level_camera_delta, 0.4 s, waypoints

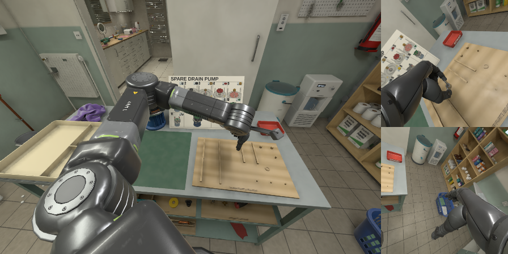R 499 116 -57, 0 100 0, 71 0 71, 96, tips 15 -12 123, 21 106 124, 4 106 125, -13 107 122, -28 104 102. L 196 434 386, 0 100 0, -51 0 -86, 16, tips 15 -25 124, 15 -67 125, 7 -45 63, -10 -42 56, -22 -42 51. Base. Head 45 40. Camera 562, -1 66 75, 100 2 0

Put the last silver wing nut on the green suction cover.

R499499500 L370463570500468500485t501488497i502512497m500500500r500500500l500500500 B500500500
